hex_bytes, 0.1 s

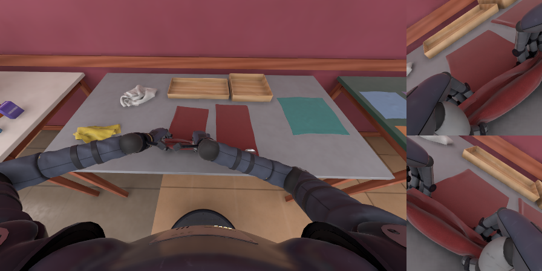R -41 566 343, -20 98 9, -6 -11 99, 21, tips 15 27 125, 21 63 125, 5 63 125, -12 63 122, -28 73 110. L -168 566 355, 21 98 6, -22 11 -97, 24, tips 16 -23 124, 21 -62 126, 4 -62 126, -12 -61 122, -27 -62 109. Base. Head 0 54. Camera 585, 0 81 58, 100 0 0

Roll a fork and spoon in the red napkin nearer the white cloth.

800800800800800800DD97FA8138008007EC8007F47F57FE80082A7F47FF7F1800800800800800800800ECA8027F47FB8007D07FD8007D77FD8008187F47FC829800800800800800800
